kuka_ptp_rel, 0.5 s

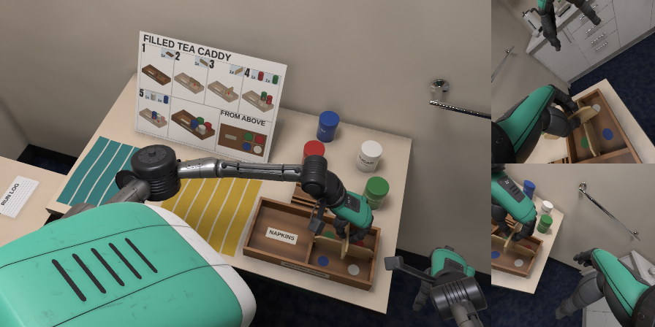R joints 15 130 -19 131 87 -29 47, 429 -343 196, 0 0 -100, 100 0 0, 96, tips 15 -12 123, 21 106 124, 4 106 125, -13 107 122, -28 104 102. L joints 79 8 -76 81 74 -61 -2, 483 -165 121, -3 -1 -100, -32 95 0, 1, tips 15 -37 124, 23 -53 125, 6 -53 125, -10 -42 58, -22 -41 52. Torso joints 245. Base. Camera -27 -194 1072, 49 29 -82, 51 -86 0

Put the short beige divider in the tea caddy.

R: PTP_REL {A1 -0.15, A2 -0.04, A3 0.03, A4 0.00, A5 -0.20, A6 0.03, A7 0.17}
L: PTP_REL {A1 -0.20, A2 -1.02, A3 -0.81, A4 -0.44, A5 3.79, A6 0.32, A7 -6.42}
L: GRIP(0.0)
L: SET_index({index_x -0.3, index_y 0.9, index_z 0.1})
